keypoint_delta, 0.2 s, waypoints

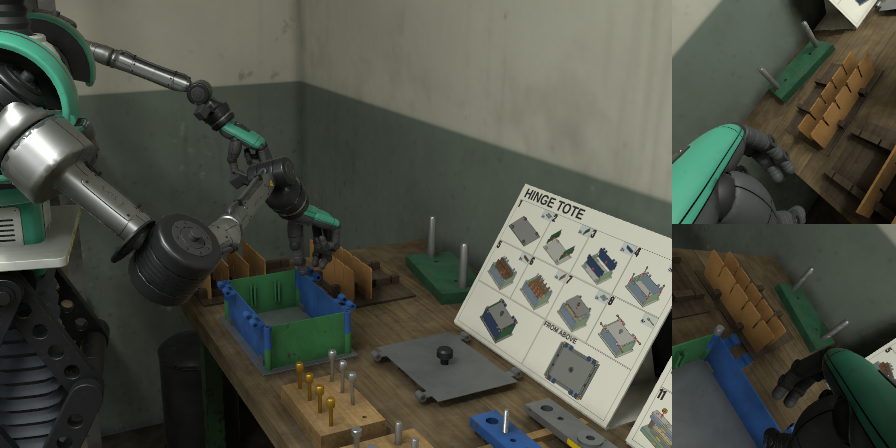R -48 525 1395, 3 100 1, 64 -3 77, 27, tips 15 26 124, 23 68 126, 6 68 126, -10 40 66, -22 39 59. L -194 462 1763, 0 100 0, -100 0 1, 31, tips 15 -24 124, 23 -70 125, 6 -70 125, -10 -40 66, -21 -39 59. Base. Camera 664, 0 31 95, 100 0 0

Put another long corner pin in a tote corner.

R524502405499499503496500494t500500500i500500500m500500500r500500500l501500500 L500499500504500499495500500t500500500i500500500m500500500r500500499l500500500 B500500499
